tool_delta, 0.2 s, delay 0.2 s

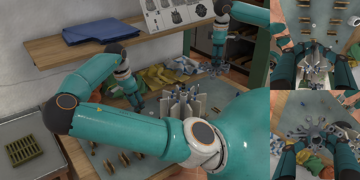R 329 504 1009, 0 100 0, -34 0 -94, 15, tips 0 -15 144, 12 18 146, -12 17 146. L -34 548 766, 22 97 14, -51 -1 86, 17, tips 0 18 145, 12 -17 146, -12 -17 146. Base. Camera 753, -3 53 85, 100 6 0

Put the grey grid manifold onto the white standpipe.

R463563494500500528485t500522489i500479491m500479490 L500500502500500500501t500500500i500501500m500500500
